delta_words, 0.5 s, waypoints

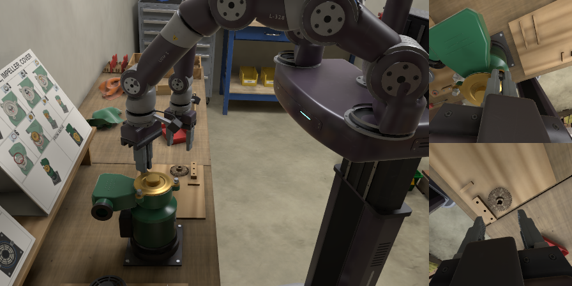R -79 619 1043, 0 100 0, -94 0 35, 60. L -145 512 750, 1 100 0, 50 0 87, 9. Base. Camera 732, 3 50 86, 100 -6 0

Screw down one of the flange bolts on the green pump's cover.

R right 0 tipaway 0 L near 1 cw 66 close 9 B500500500
